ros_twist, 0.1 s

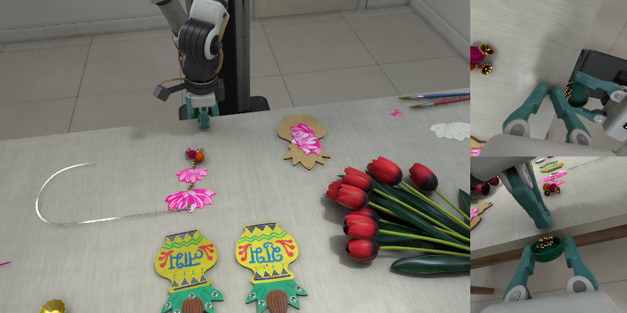R 476 -96 735, 92 0 -39, 0 -100 0, 41. L 525 -97 763, 0 -5 -100, -100 0 0, 5. Camera 1174 -99 1311, -69 7 -72, 14 99 -3

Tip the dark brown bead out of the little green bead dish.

right_twist: {linear: {x: -0.001, y: 0.000, z: -0.002}, angular: {x: 0.01, y: -0.21, z: 0.00}}
right_gripper: {position: 0.035}
left_twist: {linear: {x: 0.000, y: 0.005, z: 0.025}, angular: {x: 0.00, y: 0.00, z: 0.00}}
left_gripper: {position: 0.004}
